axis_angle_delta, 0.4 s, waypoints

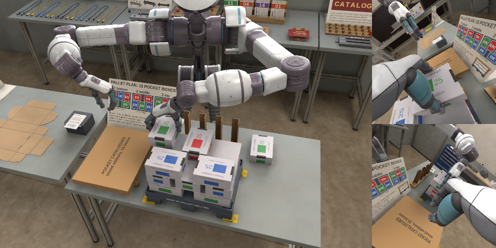R 476 -422 1084, 0 0 -100, 12 99 0, 20, tips 22 38 153, 30 78 155, 6 78 154. L 551 -146 1009, -1 1 -100, 16 99 1, 107, tips 21 4 153, 30 -124 155, 6 -124 155. Base. Camera 1657 38 2035, -74 -6 -67, -4 100 -5

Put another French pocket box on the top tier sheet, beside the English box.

right position: 0.0 0.1 0.2; rotation: 0.14 -0.99 0.03 0.2; thumb: 0.0 0.0 -0.1; index: 0.0 0.0 0.0; middle: 0.0 0.1 0.0
left position: 0.2 0.1 -1.5; rotation: -0.71 -0.69 0.12 0.9; gripper: 9.2; thumb: 0.1 -3.6 0.1; index: -0.1 2.0 0.3; middle: 0.0 1.4 0.0
base: 0.0 0.0 0.0
